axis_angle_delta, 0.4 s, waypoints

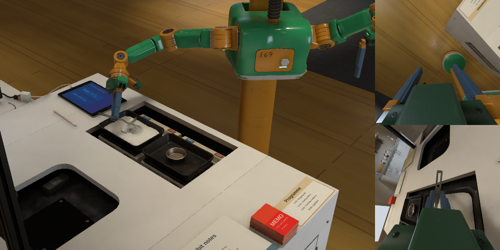R 211 -557 61, 85 -7 -52, -48 -49 -72, 13. L 346 251 278, 0 0 -100, 0 -100 0, 80. Camera 1636 -382 953, -83 4 -55, 5 100 0

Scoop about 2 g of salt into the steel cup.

right position: -0.1 -0.2 -0.1; rotation: 0.85 -0.50 -0.18 2.5; gripper: 0.8
left position: 0.0 0.0 0.0; rotation: -0.81 -0.59 -0.05 0.1
